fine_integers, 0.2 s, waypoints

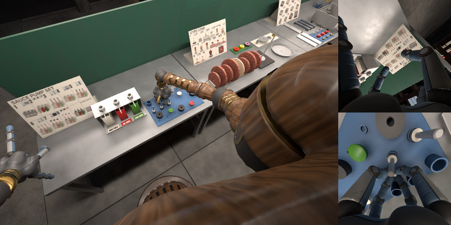R 706 -309 826, 0 0 -100, 100 4 0, 13, tips 0 -16 179, 17 0 179, 0 17 179, -17 0 179. L 570 440 1082, 75 2 -66, -3 100 0, 57, tips 0 39 179, 146 0 158, 0 -38 179, -145 0 158. Base. Camera 94 -30 1772, 45 -25 -86, -48 -88 0
70576,-30939,82598,21770,22601,36,1311,0,-1616,17860,1668,-30,17869,9,1655,17879,-1653,2,17870,56984,43971,108158,-320,22897,116,5721,0,3858,17851,14591,0,15771,-45,-3823,17881,-14521,1,15836,0,0,0

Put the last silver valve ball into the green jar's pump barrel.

70480,-30962,82216,21773,22596,-1,0,0,-1444,17730,1348,-31,17738,8,1339,17749,-1331,2,17739,57012,43954,108166,-320,22900,116,5769,0,3878,17859,14590,0,15790,-44,-3855,17892,-14649,1,15788,3,5,0
